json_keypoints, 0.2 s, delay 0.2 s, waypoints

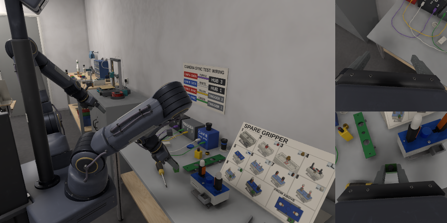R 415 -278 967, 54 -36 -76, -55 -83 0, 29. L 411 357 1100, 66 12 -75, 18 -98 0, 110. Base. Camera -255 -834 1497, 71 64 -30, 67 -74 0
{"right": {"points": [350.5, -235.1, 1058.3, 428.8, -257.7, 966.9, 401.7, -298.4, 966.8]}, "left": {"points": [332.7, 342.4, 1189.3, 422.7, 292.6, 1099.7, 399.9, 420.6, 1100.0]}, "base": [0.0, 0.0, 0.000]}

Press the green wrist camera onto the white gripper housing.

{"right": {"points": [311.1, -279.9, 1069.5, 383.1, -310.5, 978.0, 373.0, -327.8, 978.0]}, "left": {"points": [332.6, 342.5, 1189.1, 422.7, 292.7, 1099.5, 399.9, 420.7, 1099.8]}, "base": [0.1, 0.0, 0.000]}
